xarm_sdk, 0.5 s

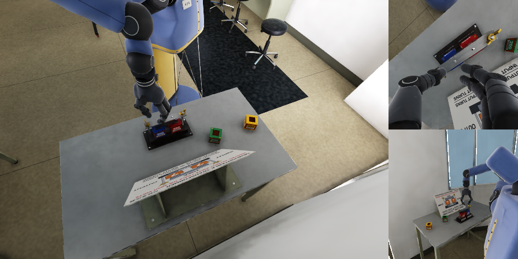R 375 -676 183, 0 -1 -100, 97 25 0, 30, tips 0 -27 177, 15 26 178, -15 26 178. Base. Camera 728 -990 783, -25 48 -84, 86 50 3
arm.set_servo_cartesian([374.8, -676.5, 183.5, -180.0, 0.4, 104.3])
arm.set_gripper_position(167)
arm.move_thumb(0.0, -26.8, 176.6)
arm.move_index(15.2, 25.7, 177.7)
arm.move_middle(-15.2, 25.6, 177.8)
base.move(0.0, 0.0, 0.0)

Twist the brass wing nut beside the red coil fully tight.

arm.set_servo_cartesian([393.1, -648.5, 183.1, -179.8, 0.4, 125.2])
arm.set_gripper_position(170)
arm.move_thumb(0.0, -26.8, 176.7)
arm.move_index(15.2, 25.8, 177.6)
arm.move_middle(-15.2, 24.8, 177.8)
base.move(-0.2, 0.0, 0.0)
